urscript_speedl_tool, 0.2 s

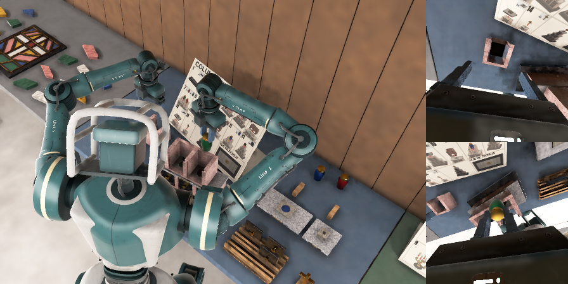R 24 1020 915, 0 100 0, 66 0 -75, 28. L -185 1117 1137, 0 100 1, 75 1 -66, 104. Base. Camera 1308, 3 75 66, 100 -4 0

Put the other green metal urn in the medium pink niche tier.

speedl(in_tool([-0.112, -0.103, -0.013, 0.00, -0.01, -0.60]), a=5) # right
rq_move(207) # right
speedl(in_tool([0.000, 0.000, 0.000, 0.00, 0.00, 0.00]), a=5) # left
rq_move(14) # left
set_base([0.000, 0.000, 0.00])
